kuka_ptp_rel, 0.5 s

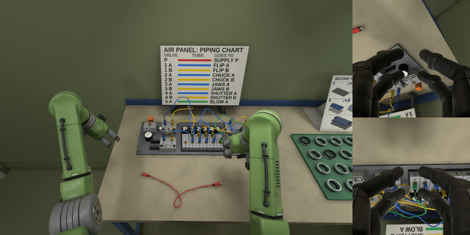R joints 5 -38 91 69 49 -130 -48, 488 -227 161, 31 1 -95, 0 100 1, 19, tips 18 -18 146, 18 18 146, -18 17 147, -18 -17 147. L joints 17 -3 64 63 78 -150 -77, 551 276 159, 23 -20 -95, 64 77 0, 21, tips 18 19 147, 18 -18 147, -18 -18 147, -18 18 147. Torso joints 771. Base. Head 0 46. Camera 114 0 740, 70 0 -72, 0 -100 0

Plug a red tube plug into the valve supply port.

R: PTP_REL {A1 0.42, A2 -1.49, A3 0.43, A4 1.42, A5 0.37, A6 -0.19, A7 -0.18}
L: PTP_REL {A1 0.10, A2 -1.73, A3 1.17, A4 1.28, A5 0.47, A6 -0.33, A7 0.29}
SET_base({forward -24.4, left -10.4, turn_left 0.00})
